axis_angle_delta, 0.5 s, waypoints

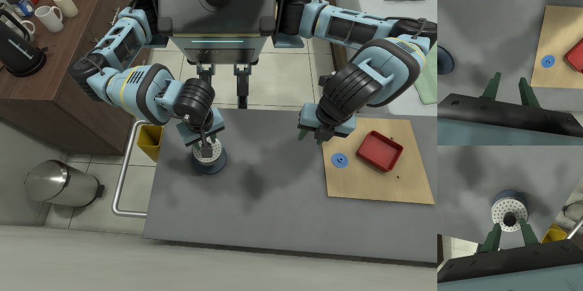R 515 -21 141, 0 0 -100, 50 -87 0, 40. L 506 273 175, 0 0 -100, 21 98 0, 40. Base. Camera 763 59 709, -39 -6 -92, -5 100 -5

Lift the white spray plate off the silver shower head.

right position: 0.0 0.0 -1.1; rotation: 0.00 0.00 -1.00 21.6
left position: 0.0 0.0 0.0
